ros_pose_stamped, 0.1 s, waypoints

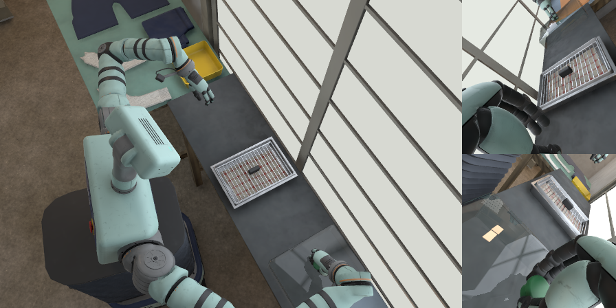R 572 -326 82, 0 0 -100, -21 98 -1, 15, tips 13 25 104, 18 52 105, 3 53 105. L 384 282 169, 9 -11 -99, -63 76 -15, 22, tips 13 -22 104, 18 -56 105, 3 -57 105. Base. Camera 270 -467 1308, 12 42 -90, 96 -28 -1
right_pose: {position: {x: 0.5722, y: -0.3260, z: 0.0823}, orientation: {x: -0.108, y: 0.994, z: -0.002, w: 0.002}}
right_gripper: {position: 0.0154}
right_thumb: {thumb_x: 0.0129, thumb_y: 0.0245, thumb_z: 0.1038}
right_index: {index_x: 0.0177, index_y: 0.0517, index_z: 0.1053}
right_middle: {middle_x: 0.0031, middle_y: 0.0533, middle_z: 0.1049}
left_pose: {position: {x: 0.3844, y: 0.2824, z: 0.1691}, orientation: {x: -0.337, y: 0.939, z: -0.069, w: 0.026}}
left_gripper: {position: 0.0217}
left_thumb: {thumb_x: 0.0125, thumb_y: -0.0222, thumb_z: 0.1042}
left_index: {index_x: 0.0176, index_y: -0.0565, index_z: 0.1052}
left_middle: {middle_x: 0.0033, middle_y: -0.0566, middle_z: 0.1051}
base: {forward: 0.0000, left: 0.0000, turn_left: 0.000}

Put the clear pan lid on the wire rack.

right_pose: {position: {x: 0.5726, y: -0.3237, z: 0.0978}, orientation: {x: -0.108, y: 0.994, z: 0.002, w: -0.002}}
right_gripper: {position: 0.0010}
right_thumb: {thumb_x: 0.0146, thumb_y: 0.0437, thumb_z: 0.0971}
right_index: {index_x: 0.0170, index_y: 0.0383, index_z: 0.0997}
right_middle: {middle_x: 0.0041, middle_y: 0.0462, middle_z: 0.1029}
left_pose: {position: {x: 0.3843, y: 0.2830, z: 0.1688}, orientation: {x: -0.334, y: 0.940, z: -0.066, w: 0.027}}
left_gripper: {position: 0.0220}
left_index: {index_x: 0.0181, index_y: -0.0575, index_z: 0.1051}
left_middle: {middle_x: 0.0032, middle_y: -0.0570, middle_z: 0.1054}
base: {forward: 0.0003, left: 0.0007, turn_left: 0.000}
